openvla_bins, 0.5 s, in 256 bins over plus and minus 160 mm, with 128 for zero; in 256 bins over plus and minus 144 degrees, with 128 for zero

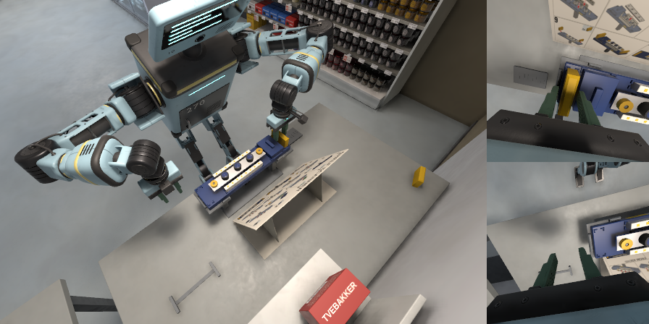R -233 106 726, 7 56 83, 77 -56 31, 41. L 149 -111 901, 8 56 83, -77 56 -31, 36. Base. Camera 887, -7 -56 -83

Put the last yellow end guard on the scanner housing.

128 128 128 128 128 128 96 125 105 94 128 128 128 83 128 128 128
